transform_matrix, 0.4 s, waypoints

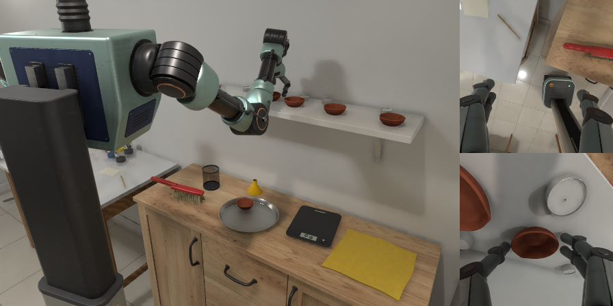R 667 -303 486, 42 14 -90, -33 94 0, 80, tips 0 -51 146, 12 46 147, -12 46 147. L 482 335 273, 0 0 -100, 0 -100 0, 126, tips 0 75 145, 12 -74 147, -12 -74 147. Base. Camera -578 -608 834, 84 33 -43, 35 -94 -2
right matrix: -0.848 -0.330 0.415 0.667 -0.298 0.944 0.141 -0.303 -0.439 -0.004 -0.899 0.486; gripper: 0.080; thumb: 0.000 -0.051 0.146; index: 0.012 0.046 0.147; middle: -0.012 0.046 0.147
left matrix: 1.000 0.000 -0.002 0.482 0.000 -1.000 -0.001 0.335 -0.002 0.001 -1.000 0.273; gripper: 0.126; thumb: 0.000 0.075 0.145; index: 0.012 -0.074 0.147; middle: -0.012 -0.074 0.147
base: 0.000 0.000 0.000

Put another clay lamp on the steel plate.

right matrix: -0.847 -0.334 0.413 0.667 -0.299 0.943 0.148 -0.302 -0.439 0.002 -0.898 0.486; gripper: 0.063; thumb: 0.000 -0.045 0.146; index: 0.012 0.035 0.147; middle: -0.012 0.038 0.147
left matrix: 1.000 0.000 -0.001 0.482 0.000 -1.000 -0.001 0.335 -0.001 0.001 -1.000 0.273
